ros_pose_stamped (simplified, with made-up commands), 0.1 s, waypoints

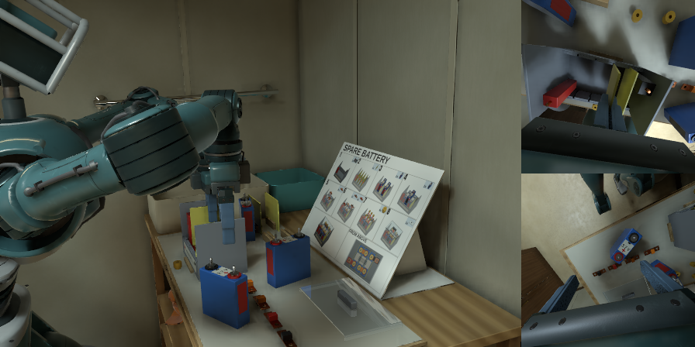R 366 -209 1002, -1 0 -100, 22 98 0, 110. L 413 103 917, -1 0 -100, 0 -100 0, 2. Base. Camera 158 -999 1289, 32 92 -23, 94 -34 -5
right_pose: {position: {x: 0.3659, y: -0.2089, z: 1.0023}, orientation: {x: -0.111, y: -0.994, z: -0.001, w: 0.005}}
right_gripper: {position: 0.1100}
left_pose: {position: {x: 0.4129, y: 0.1032, z: 0.9170}, orientation: {x: 1.000, y: -0.001, z: -0.003, w: 0.001}}
left_gripper: {position: 0.0022}
base: {forward: 0.0000, left: 0.0000, turn_left: 0.000}

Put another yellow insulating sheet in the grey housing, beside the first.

right_pose: {position: {x: 0.3659, y: -0.2089, z: 1.0024}, orientation: {x: -0.105, y: -0.994, z: 0.000, w: 0.006}}
left_pose: {position: {x: 0.4098, y: 0.1018, z: 0.9102}, orientation: {x: 1.000, y: -0.005, z: 0.030, w: 0.001}}
left_gripper: {position: 0.0002}
base: {forward: -0.0003, left: -0.0001, turn_left: 0.001}
